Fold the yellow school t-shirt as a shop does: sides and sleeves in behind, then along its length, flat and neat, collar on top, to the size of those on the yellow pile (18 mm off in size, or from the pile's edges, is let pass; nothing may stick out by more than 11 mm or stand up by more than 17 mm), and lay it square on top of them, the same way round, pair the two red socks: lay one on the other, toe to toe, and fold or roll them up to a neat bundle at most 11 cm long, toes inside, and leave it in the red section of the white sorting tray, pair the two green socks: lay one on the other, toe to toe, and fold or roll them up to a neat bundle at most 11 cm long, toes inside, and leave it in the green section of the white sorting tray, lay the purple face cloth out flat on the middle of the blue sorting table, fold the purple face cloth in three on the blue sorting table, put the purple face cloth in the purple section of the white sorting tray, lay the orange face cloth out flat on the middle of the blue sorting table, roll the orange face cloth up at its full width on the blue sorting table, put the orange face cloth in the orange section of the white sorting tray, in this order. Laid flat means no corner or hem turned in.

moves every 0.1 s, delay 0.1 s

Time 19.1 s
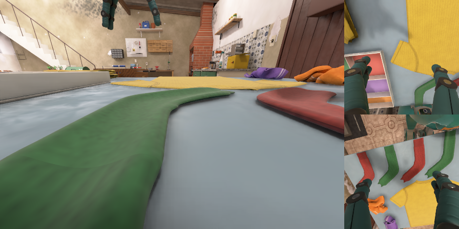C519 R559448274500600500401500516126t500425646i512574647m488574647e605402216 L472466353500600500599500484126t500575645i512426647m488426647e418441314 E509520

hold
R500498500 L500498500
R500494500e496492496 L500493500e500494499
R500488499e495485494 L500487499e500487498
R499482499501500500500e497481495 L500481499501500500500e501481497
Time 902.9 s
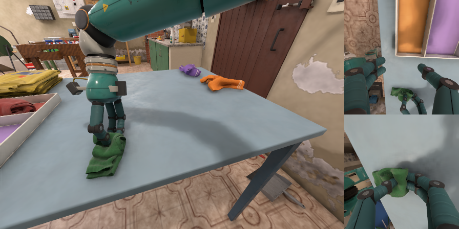C534 R463552303499592462502538592013t500485644i512515645m488515645e531480299 L413528277500600500471500596069t500544645i512457647m488457647e381431222 E483534

R500502497t500504499i500496500m500496500
R500501497i500497500
R500501498t500504499
R500502498t500505499i500496499m500496499
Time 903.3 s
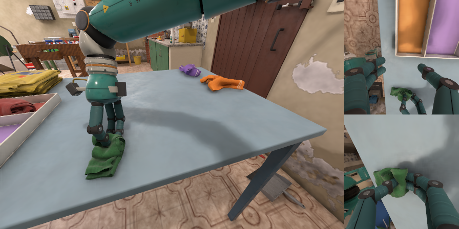C534 R462553302499592461502539592010t500486643i512513645m488514645e531480299 L413528277500600500471501596069t500544645i512457647m488457647e381431222 E483534

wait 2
Ri500496499m500496499
Rt500505499
hold
Rm500496499
Ri500496499
Rt500505498m500495499
hold
Rt500506498
Ri500496499
hold
R500498499502500500500
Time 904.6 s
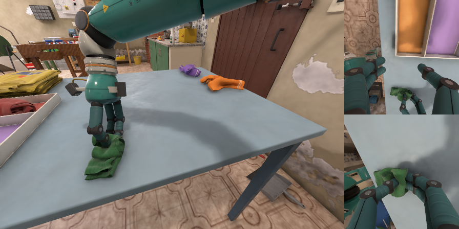C534 R462553302499592461502539592008t500487644i512512646m488512646e531480299 L413528277500600500471501596069t500544645i512457647m488457647e381431222 E483534

R500494498505499500500
R500492496507498500500
R501490495508498500500i500496498m500495498
R501489494508498501500t500505498
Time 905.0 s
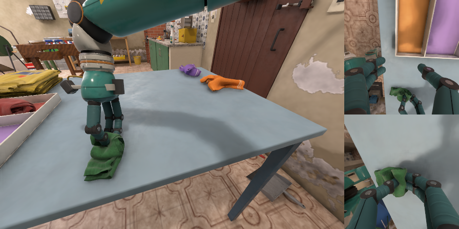C534 R463550301500594467501533594006t500488644i512511646m488512646e532477300 L413528277500600500471501596069t500544645i512457647m488457647e381431222 E483534

R501489493508498501500
R502490491508498500500i500496499
R502491490508498500500
R502491489508498501500
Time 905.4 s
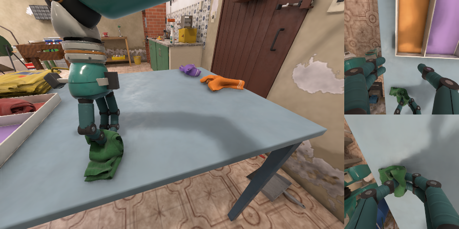C534 R463546298500598480497520598006t500488644i512511645m488512646e536470303 L413528277500600500471500596069t500544645i512457647m488457647e381431222 E483534

R502493488507498501500
R503494489507498500500
R502496488507497500500
R502498487508497500500
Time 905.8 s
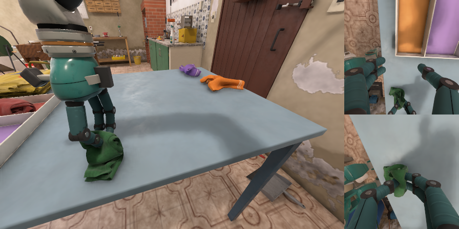C534 R464543293499600491494509599006t500488644i512510645m488512646e537465303 L413528277500600500471500596069t500544645i512457647m488457647e381431222 E483534

R502500486508498500500
R502501487508498501500
R502502488507498501500
R502504488507498500500
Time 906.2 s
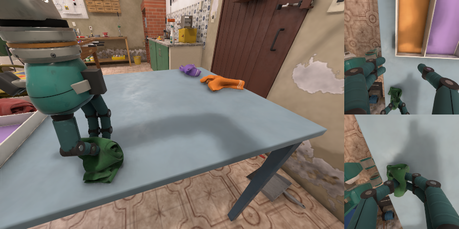C534 R465543288498600503491497600005t500488644i512511645m488512646e535462303 L413528277500600500471500596069t500544645i512457647m488457647e381431222 E483534

R502506489508498500500
R502507491508498501500
R502508493508498501500
R502508495508498500500
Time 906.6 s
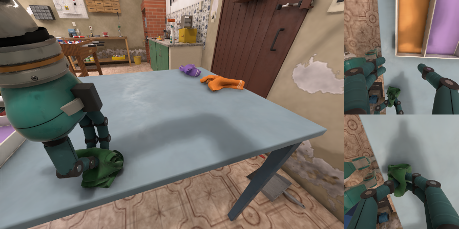C534 R466545284497599514488485598005t500489644i512511645m488512646e532461301 L413528277500600500471500596069t500544645i512457647m488457647e381431222 E483534

R502510496508498500500
R500509498506498501500e491499496
R500505499
R500501500501500500500
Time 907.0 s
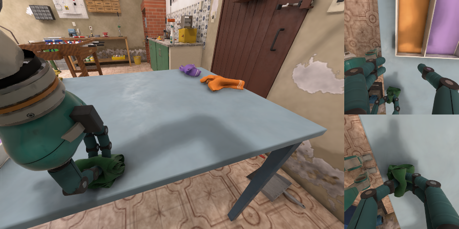C534 R466549283496597524485476596005t500489644i512511645m488512646e529460300 L413528277500600500471501596069t500544645i512457647m488457647e381431222 E483534

hold
hold
R500500501497500499500t500504499m500496499
R499500501494500499500t500499500i500501500m500500499
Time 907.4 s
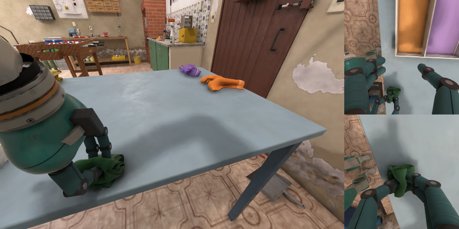C534 R466549283497597524485476596005t500489644i512511645m488512646e529460300 L413528277500600500471500596069t500544645i512457647m488457647e381431222 E483534

R499500502493500499500t500494502i500506501m500505501
R500499502494500499500t500493502i500507501m500506501
R500498501494500499500t500489501i500511501m500510501
R499498501493500499500t500492501i500505501m500507501
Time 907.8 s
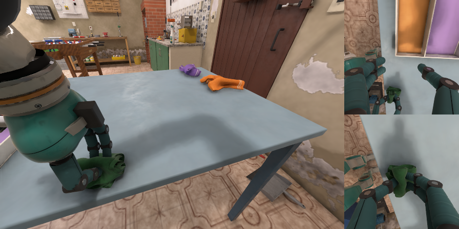C534 R466548283498599515485485598016t500483645i512516646m488517646e531461301 L413528277500600500471501596069t500544645i512457647m488457647e381431222 E483534

R500498502493500499500t500491500i500507500m500508500
R500497502493500499500t500497500i500503500m500503500
R500497501493500499500t500494500i500507500m500506500
R500497500494500499500t500497500i500504500m500503500
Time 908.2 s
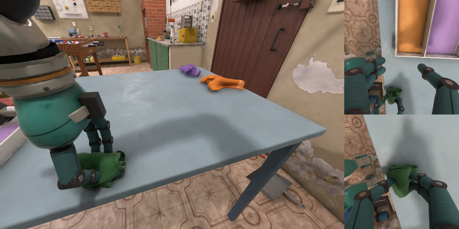C534 R466547284500600504485496599032t500474646i512523647m488524647e533463302 L413528277500600500471500596069t500544645i512457647m488457647e381431222 E483534

R500495499t500493500i500508500m500507500
R500493498499500500500t500497500i500504500m500503500
R500491498t500494500i500506500m500506500
R500489499
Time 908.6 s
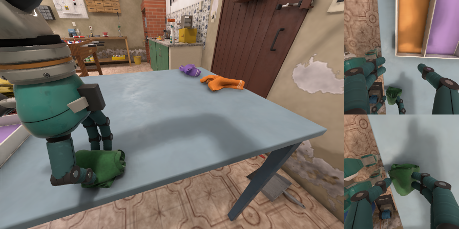C534 R466545283500600500485500599044t500469646i512530647m488530647e534462302 L413528277500600500471500596069t500544645i512457647m488457647e381431222 E483534

R500485500
R500482500
R503481501
R505482502
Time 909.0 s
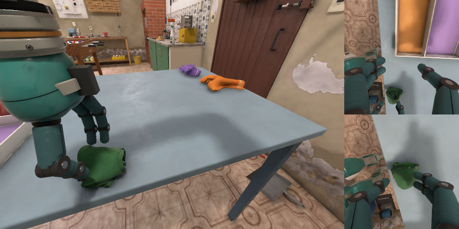C534 R466538283500600500485500599051t500465646i512533647m488533647e536458302 L413528277500600500471500596069t500544645i512457647m488457647e381431222 E483534

R504489502
R502496501
hold
hold
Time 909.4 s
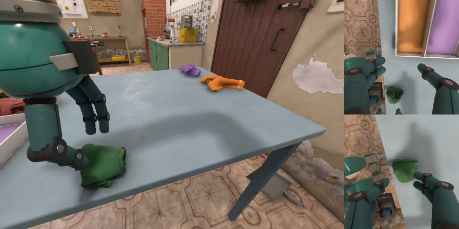C534 R468534284500600500485500599051t500465646i512533647m488533647e537456303 L413528277500600500471501596069t500544645i512457647m488457647e381431222 E483534

hold
hold
hold
R504500502500502500500t500501500i500499500m500499500 L503501500t500505500i500495500m500495500
R508498505500506500500t500505499i500496499m500496499 L506502500
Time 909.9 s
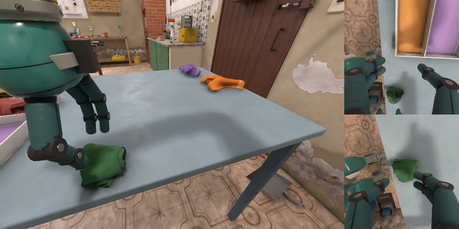C534 R468534284500600500485500599051t500465646i512533647m488533647e537456303 L414528277500600500471500596070t500544645i512457647m488457647e381431222 E483534

R513496508500510500500t500503500i500497500m500497500 L510501501500501500500
R516495510500512500500t500503500i500497500 L514501501t500502500
R519495512500513500500t500500501i500500501m500500501 L516501502501502500500i500499500
R520495513499514500500i500501500 L516501503
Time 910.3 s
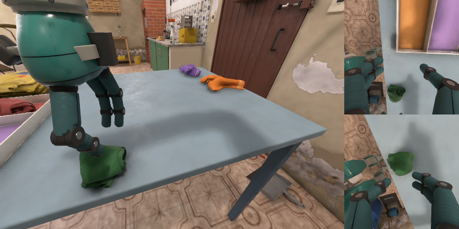C534 R475532288500600500503500600045t500469646i512530647m488531647e545454305 L419529278500600500473500596079t500549646i512453647m488453647e383430226 E483534

R520495514499514500500i500501500 L516501502500501500500
R519495514500514500500m500499500 L516501502500501500500
R520495514500514500500t500500499 L517501502500502500500
R520496514500513500500t500505499i500495499m500495499e520492501 L518501502t500504500i500496500m500496500
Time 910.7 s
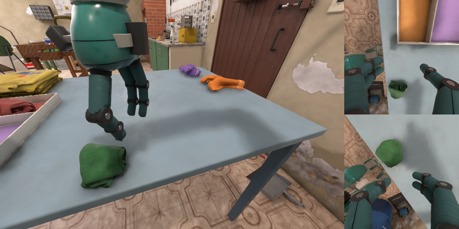C534 R483530294500600500524500597046t500468646i512531647m488531647e555452306 L426529279500600500475500597079t500549646i512453647m488453647e386430230 E483534

R520497514500513499500i500497499m500497499 L519502502500501500500t500506500i500493500m500493500
R521497514500514499500t500503500i500497500m500496500 L519502503500502500500e512497515
R521498514500514500500t500502500i500498500m500497500 L519502504
R521498515500514500500t500505499i500495499m500495499 L519502505500501500500
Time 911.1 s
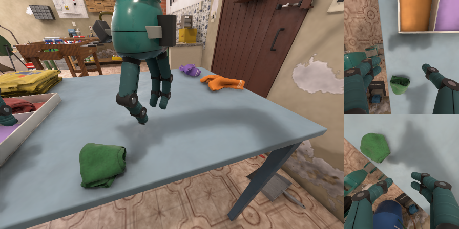C534 R492528300500600500543500590037t500472645i512527646m488526647e564449306 L435530280500600500477500597091t500554646i512446647m488446647e391429237 E483534

R521499515500513500500t500501500i500499500m500499500 L520503505500502500500t500501500
R520498516500513500500m500501500 L521502505
R521498517500513500500i500501501 L522503505500501500500
R521498517500514499500 L522503504500502500500
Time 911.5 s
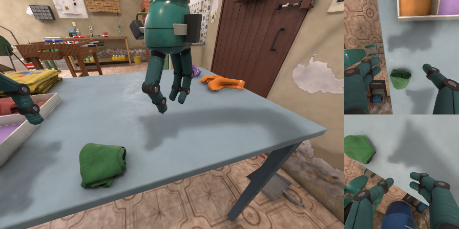C534 R501528307500600500560501580035t500474645i512526646m488525646e574449305 L443531282500600500479500598092t500555646i512446647m488446647e396429243 E483534

R521499517500514499500t500499500 L522504505
R521499518500513500500 L522503505500502500500
R518499517500512500500 L520503505
R514498514500510500500 L518502505
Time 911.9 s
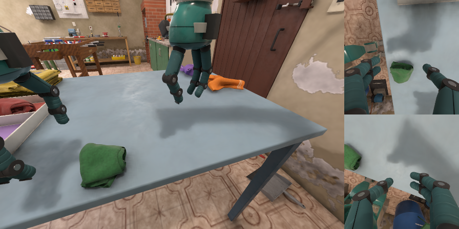C534 R510527314500600499575500567036t500473645i512526647m488526646e581449303 L453533284499600500482500598092t500555646i512446647m488446647e403431250 E483534

R511499511500507500500 L514502503e512499509
R509499508500505500500 L510502501500501499500
L506501501
hold
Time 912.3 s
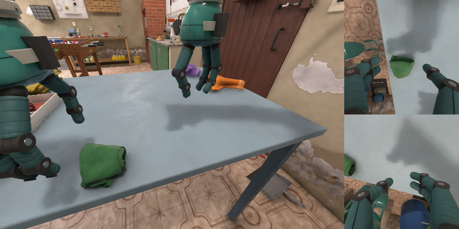C534 R514527318500600499580501560036t500473645i512526647m488526646e584449302 L457533285500600500483500598092t500555646i512446647m488446647e406431253 E483534

R500500500
hold
Lt500499500
L504502501t500496500i500502500m500502500
L508504502t500499500
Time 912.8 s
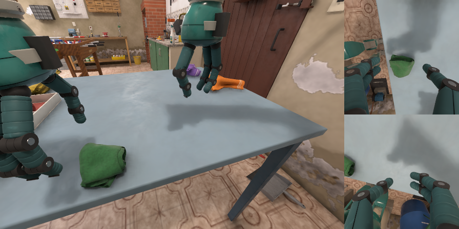C534 R514527318500600499580500561036t500473645i512526647m488526646e584449302 L458534285500600500483500598091t500554646i512446647m488446647e407431253 E483534

L513508504500501501500t500497500
L516511504t500494500i500504500m500504500
L516513503500501500500t500501500i500500499m500500499
L513514502i500499500m500499500
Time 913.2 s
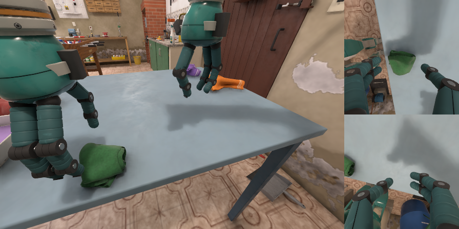C534 R514527318500600499580500561036t500473645i512526647m488526646e584448302 L464538286499600500484500599083t500550646i512449647m488449647e412434258 E483534

L508515502500501500500
L504516502
L502517501
L501518501
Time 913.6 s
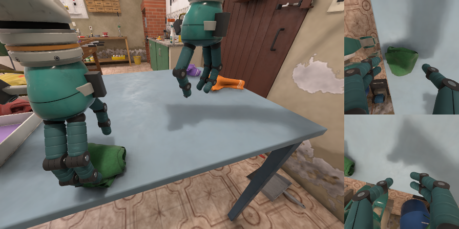C534 R514527318500600499580500561036t500473645i512526647m488526646e584448302 L467545287499600500485500599089t500553646i512447647m488447647e415439262 E483534

L501517501
L501515501
L501511500
L500508500
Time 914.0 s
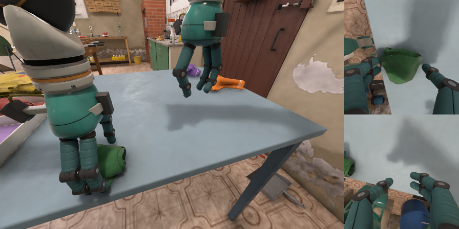C534 R514527318500600499580500561036t500473645i512526647m488526646e584448302 L467551287499600500485500599089t500553646i512447647m488447647e417443264 E483534

L499505500
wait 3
Lt500498500i500501500m500501500
L500501500t500494500i500503500m500503500
L499502499i500505500m500505500
